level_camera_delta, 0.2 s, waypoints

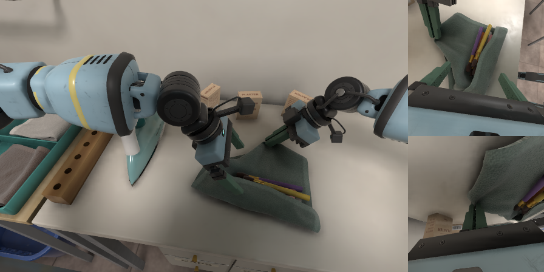R 190 431 361, -56 83 9, -15 0 -99, 3. L 75 376 244, 55 83 -8, -15 0 -99, 110. Base. Head 9 49. Camera 1281, 0 75 66, 100 0 0

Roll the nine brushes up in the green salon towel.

R500506500500500500499 L500500500 B500500500 E501500
